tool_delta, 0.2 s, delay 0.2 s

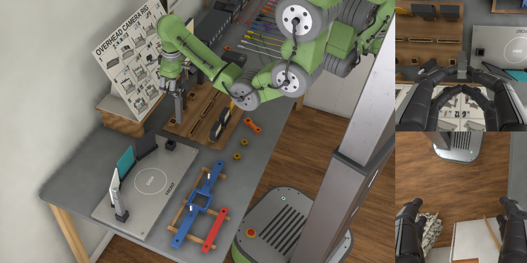R 631 941 1198, 0 100 0, -84 1 55, 126, tips 18 -74 147, 18 74 147, -18 74 147, -18 -74 147. L -79 911 1033, 0 100 1, -42 1 -91, 8, tips 18 13 146, 18 -11 146, -18 -3 144, -18 7 144. Base. Camera 1133, 0 73 68, 100 0 0

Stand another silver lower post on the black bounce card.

R501499500500500500500m500500500r500500500 L500576522499500500492t500482491i500526486m500519489r500481490 B500500500
